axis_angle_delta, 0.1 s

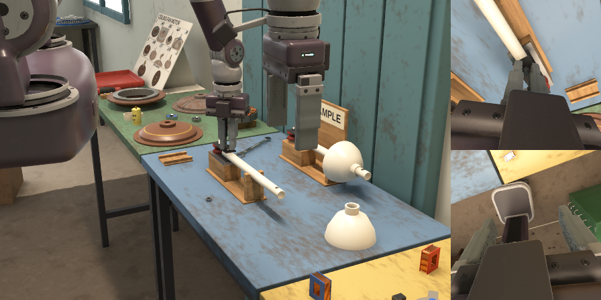R 397 -192 1133, 0 0 -100, 0 -100 0, 94. L 464 366 915, -1 0 -100, -85 53 1, 13. Camera 125 -855 1368, 25 90 -35, 96 -27 -2

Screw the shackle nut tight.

right position: 0.0 0.0 0.0; rotation: 0.32 -0.95 -0.05 0.1
left position: 0.0 0.0 0.0; rotation: -0.09 -0.45 0.89 0.1; gripper: 1.0
